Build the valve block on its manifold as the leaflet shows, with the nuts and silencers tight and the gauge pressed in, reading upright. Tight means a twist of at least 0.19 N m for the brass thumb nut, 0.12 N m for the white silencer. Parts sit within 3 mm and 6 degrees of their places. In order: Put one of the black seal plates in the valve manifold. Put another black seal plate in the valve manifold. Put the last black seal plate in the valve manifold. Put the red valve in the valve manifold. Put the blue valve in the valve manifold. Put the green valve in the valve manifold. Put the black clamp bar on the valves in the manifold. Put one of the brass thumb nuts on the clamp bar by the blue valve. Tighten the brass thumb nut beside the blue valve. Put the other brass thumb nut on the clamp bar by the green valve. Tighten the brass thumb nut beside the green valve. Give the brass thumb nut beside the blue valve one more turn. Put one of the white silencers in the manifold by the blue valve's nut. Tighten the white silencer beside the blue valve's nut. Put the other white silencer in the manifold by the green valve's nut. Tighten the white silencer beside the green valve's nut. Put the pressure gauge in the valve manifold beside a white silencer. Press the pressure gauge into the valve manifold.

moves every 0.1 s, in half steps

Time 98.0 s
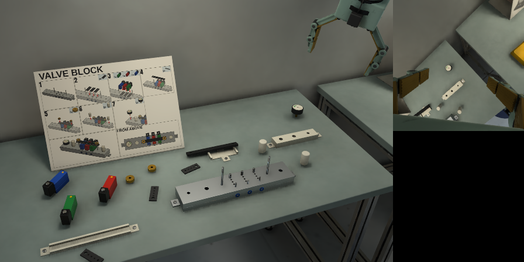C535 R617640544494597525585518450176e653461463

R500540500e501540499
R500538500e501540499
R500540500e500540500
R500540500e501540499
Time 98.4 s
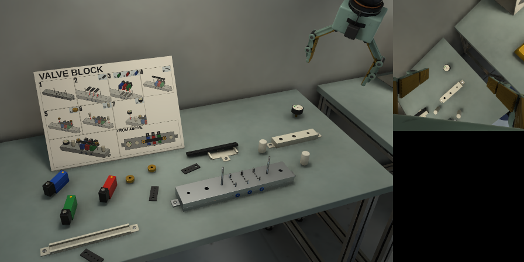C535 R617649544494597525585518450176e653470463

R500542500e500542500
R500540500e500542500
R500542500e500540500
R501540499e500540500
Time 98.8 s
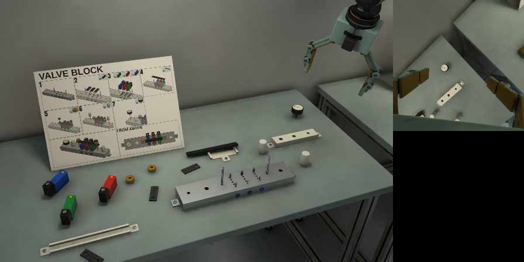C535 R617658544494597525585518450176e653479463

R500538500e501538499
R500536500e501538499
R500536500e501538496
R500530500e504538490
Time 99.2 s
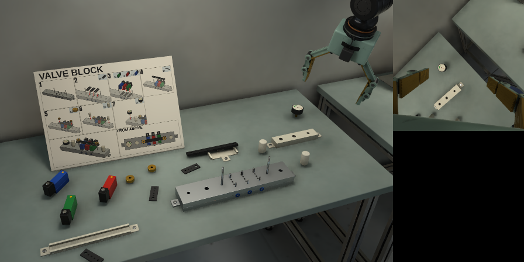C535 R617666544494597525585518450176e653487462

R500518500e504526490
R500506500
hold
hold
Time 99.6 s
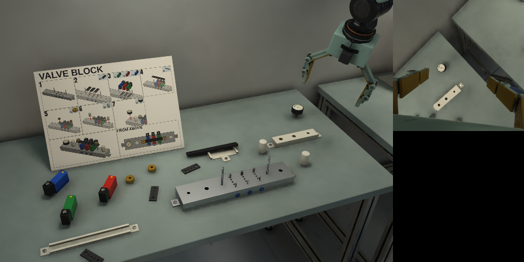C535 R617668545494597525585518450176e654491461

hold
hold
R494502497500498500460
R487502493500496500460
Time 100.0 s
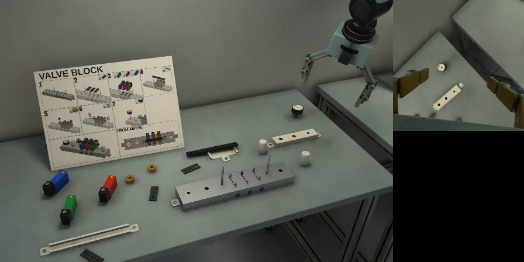C535 R616668544494597525585518451176e654491461

R472504486503492500460
R455506478503488500500
R433508468504482499460
R421508461506478500460
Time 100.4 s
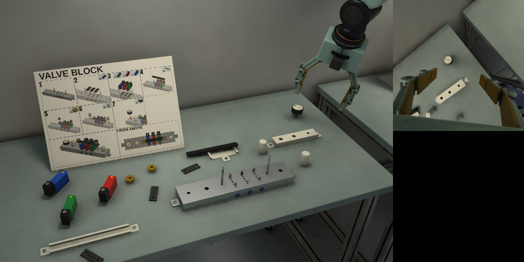C535 R605669539492596527590518461135e649491459

R409508455506476500460
R408510454506474500460
R404512452506474500460
R406512452506474500469
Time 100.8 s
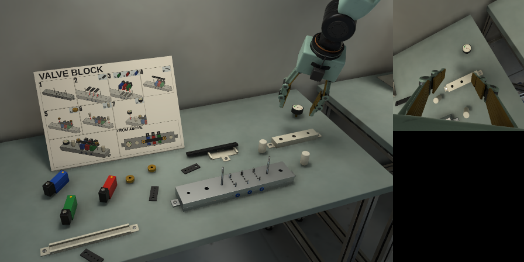C535 R584671529489595531596517480081e639492455

R405514451506474500500
R405514451507472501500
R406512452507472501500
R408512454506474500500
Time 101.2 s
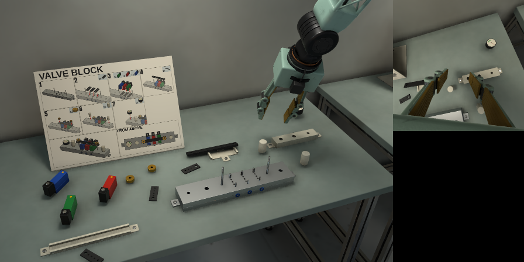C535 R564673518485593534599516500072e627495451

R406512452506474500500
R406512452507474501500
R406508452507474501500
R404510455507474499500
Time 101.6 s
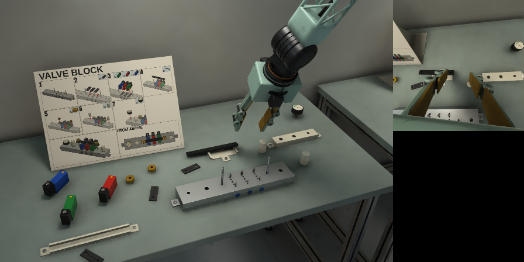C535 R543676508481591536597513519072e615498446

R405508457507474499500
R405508457508474500500
R406508455510476499500
R405506457510476499500
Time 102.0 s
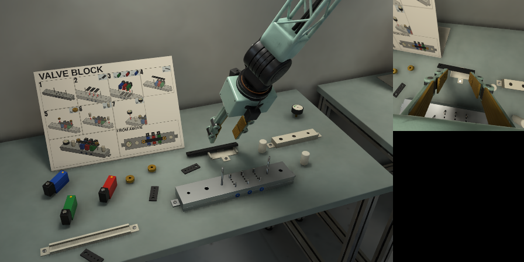C535 R526678499478590539593508535072e603503440

R409508458510476499500
R414506459510476499500
R421508464508478500500
R433510471507482501500
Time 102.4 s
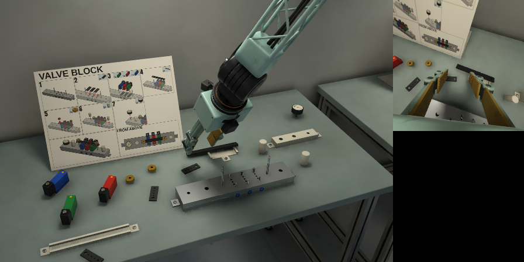C535 R505680489474587541585501552072e592509434

R453512479504488501500
R472512489504492501500
R487510496
R496508499
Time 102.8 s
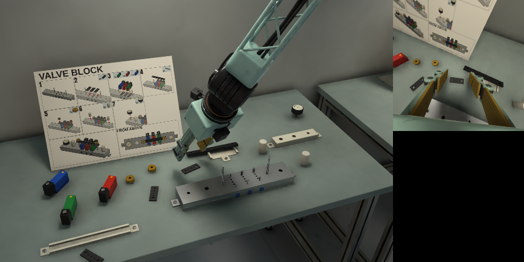C535 R500683486472586542583499556072e587512432

hold
hold
hold
hold
hold
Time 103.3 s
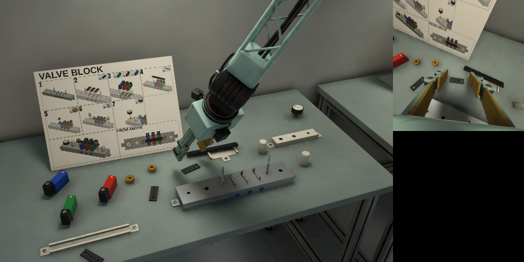C535 R500683486471586542583500556072e587512432

R499504501
R499512501
R497522500
R499532499
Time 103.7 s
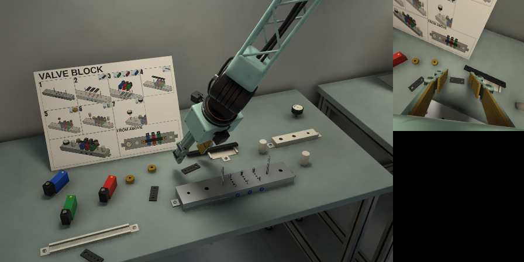C535 R500686487471586542583500556072e585514433

R499540499
R499542499499500501500
R499534499
R500526500
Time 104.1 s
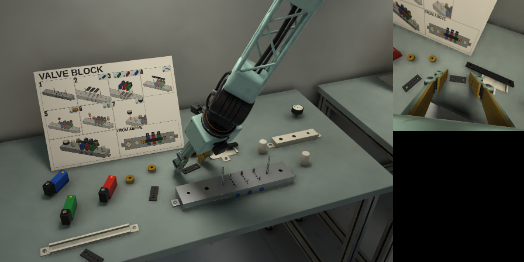C535 R499695486471586542583500556072e580518435

R500514500500500500500
R500506500
R500502500
hold
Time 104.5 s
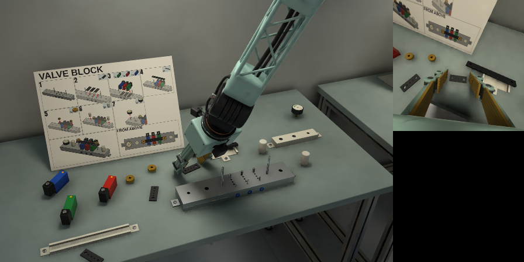C535 R499696486471586542583500556072e578520435

R500500500500500500460
R500500500500500500460
R500500500500500500460
R500500500500500500460
R500502500500500500460
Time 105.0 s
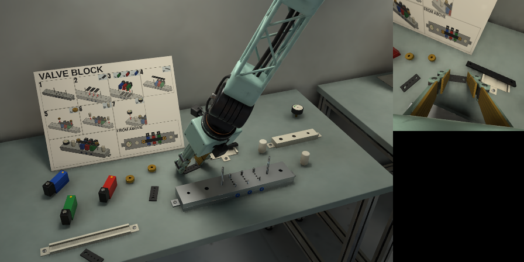C535 R499696486471586542583500556057e578520435

R500502500500500500490
R500502500500500500490
R500502500500500500490
hold
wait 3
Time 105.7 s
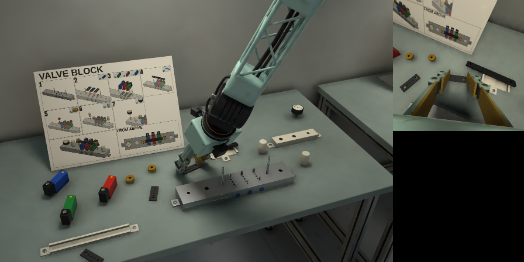C535 R499696486471586542583500556057e578520435

R500496500
R500486500
R500468500
R500450500500498500500
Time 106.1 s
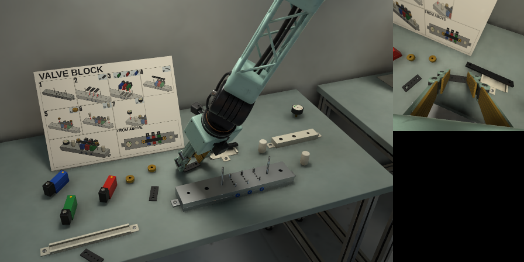C535 R499693486471586542583500556057e580518434

R507434496499492499500
R514426491497484497500
R521440484497474497500
R527462482497466497500
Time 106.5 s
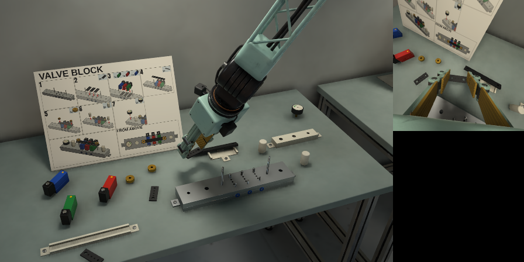C535 R502678484467587538575500566057e593508432

R528478480497464497500
R530482479496464496500
R530490479497464497500
R532492479497464497500
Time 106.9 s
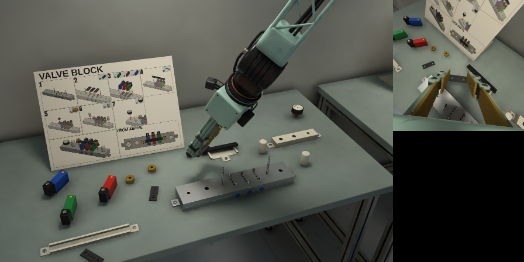C535 R508673480460588527555499584057e603501434

R530490479497464500500
R535494479497464497500
R530490479497462500500
R535494476496462499500
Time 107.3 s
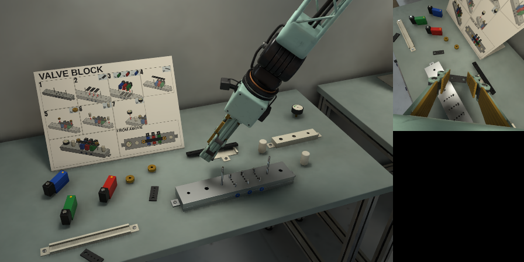C535 R512668476454587516529498596057e613497435

R548504472494464497500
R507466490499464507500
R539506472499462499500
R535490476496464499500
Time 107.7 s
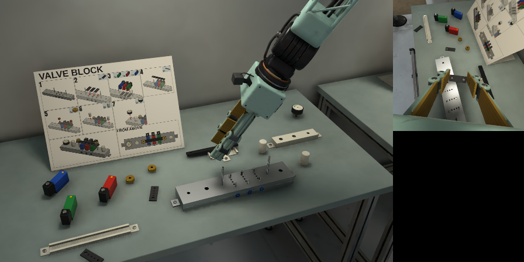C535 R521667470452588502503500600057e619495438

R530494479497464503500
R532506479496464501500
R530520479497464503500
R525538480496468501500
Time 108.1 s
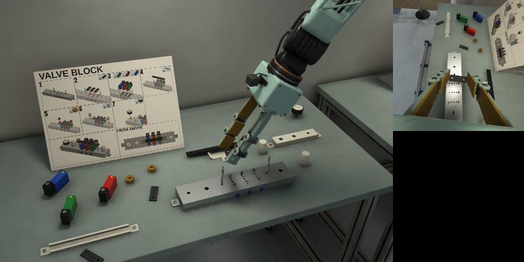C535 R528667466452587488476499597057e622494442

R514556489496480501500
R507566496
R503556500500498500500
R503536500
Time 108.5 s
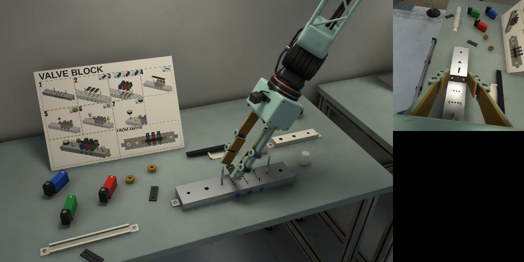C535 R529680464452586482466501594057e613501451

R501518499
R500510500501500499500
R500504500
hold
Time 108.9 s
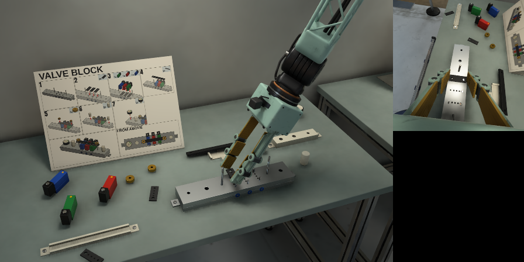C535 R530683464453586482466501594057e611502452

hold
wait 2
R500502500
R500504500
R500508500
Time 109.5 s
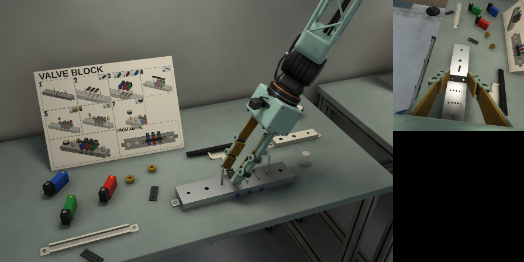C535 R530683464453586483466501594057e611503452

R501510501501500501500
R501514501
R500518500
R500518500
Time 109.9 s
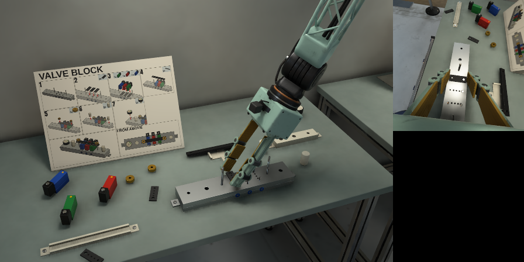C535 R530686464452586483466500594057e608504453

R500514500
R500510500
hold
R500502500
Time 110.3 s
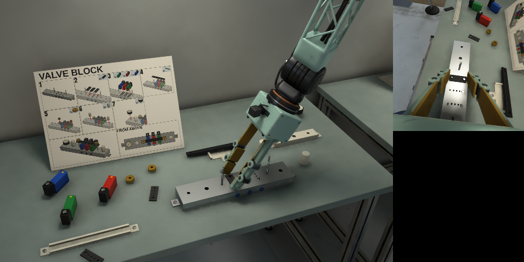C535 R530688464452586483467500594057e607506454

hold
hold
hold
R500500500500502500510
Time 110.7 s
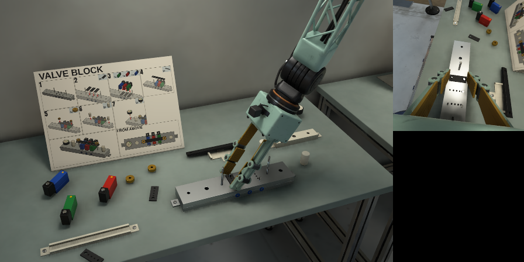C535 R530689464452586483466500594057e606506455

R500500500500500500509
hold
hold
hold
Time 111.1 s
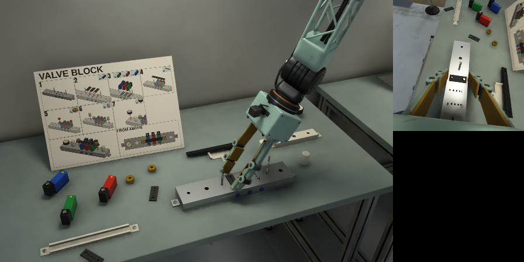C535 R530689464452586483466500594066e606506455

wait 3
R500494500
R500484500
R500464500
R499444499497502500500
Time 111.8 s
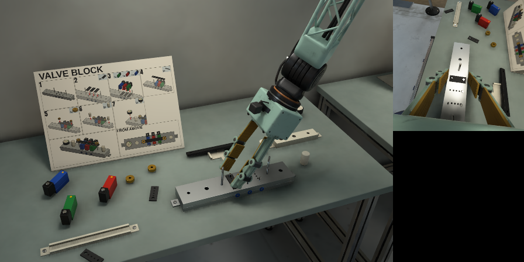C535 R530685464452586483467500594066e610503453

R497422497
R490412493501502499472
R462432473503506497500
R429466452504514499500
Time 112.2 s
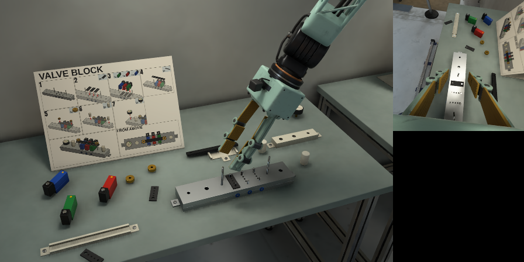C535 R527668462452586485469500595063e620495442

R411496442504518499500
R411508437506520500500
R408514440504520501500
R409514435503522503500
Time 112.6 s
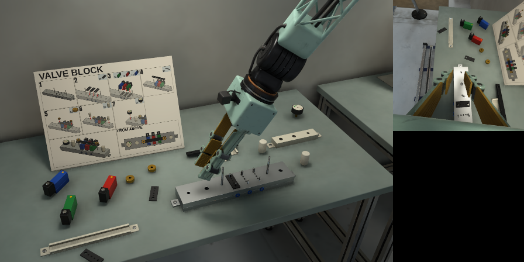C535 R507669449452588495484497599038e610497430

R408510437504524504500
R409508438503522506500
R419506448503520506500
R429500458501518504500
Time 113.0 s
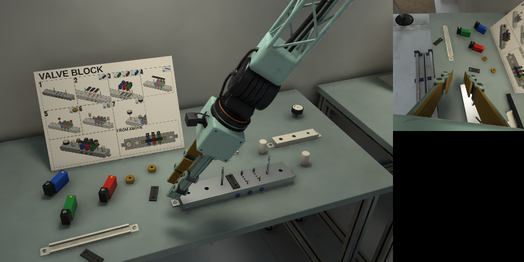C535 R489673436451587505501494600038e597503419

R436498459501516504500
R425498456500520506500
R411504445500524506500
R404508438500528506500
